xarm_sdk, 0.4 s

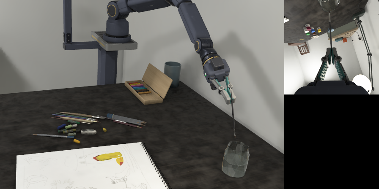R 859 87 251, 88 -10 -46, 25 93 28, 2. Camera 1597 -556 643, -83 40 -39, 40 91 7
arm.set_servo_cartesian([858.5, 87.3, 250.9, 148.9, 57.7, 138.2])
arm.set_gripper_position(20)

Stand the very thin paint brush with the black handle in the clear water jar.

arm.set_servo_cartesian([864.7, 91.2, 250.9, 149.7, 59.1, 139.8])
arm.set_gripper_position(22)
